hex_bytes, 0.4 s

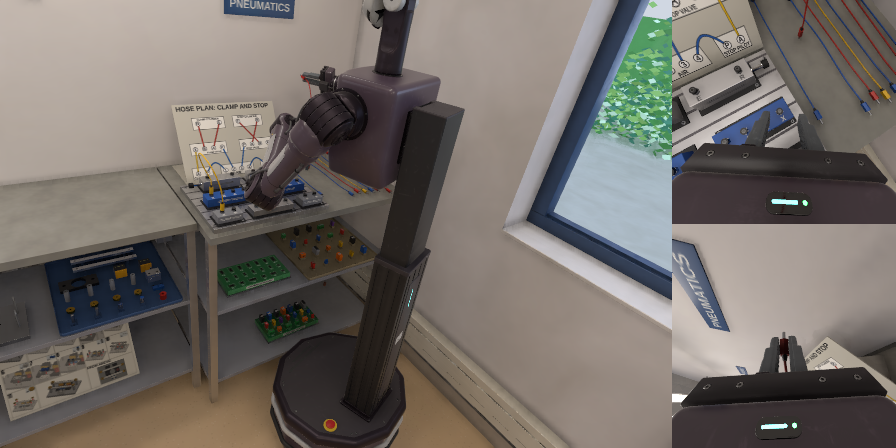R -71 385 1795, -94 0 35, 11 95 29, 13. L -48 640 1482, -1 82 57, 100 0 2, 40. Base. Camera 1612, 7 51 86, 99 -14 0

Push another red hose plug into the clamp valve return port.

8017DC7E4800800800FFF800800800800800800A3E800800800
